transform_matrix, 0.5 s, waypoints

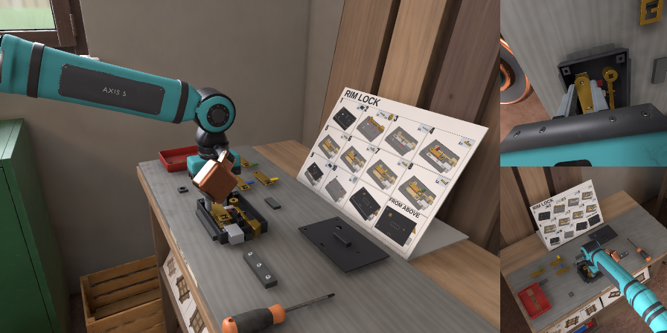R 685 -2 55, 0 0 -100, 100 3 0, 26. Camera 464 -708 478, 37 84 -41, 92 -40 0
matrix: -0.034 0.999 0.003 0.685 0.999 0.034 -0.002 -0.002 -0.002 0.003 -1.000 0.055; gripper: 0.026

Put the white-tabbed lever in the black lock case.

matrix: -0.034 0.999 0.003 0.685 0.999 0.034 -0.002 -0.002 -0.002 0.003 -1.000 0.051; gripper: 0.020
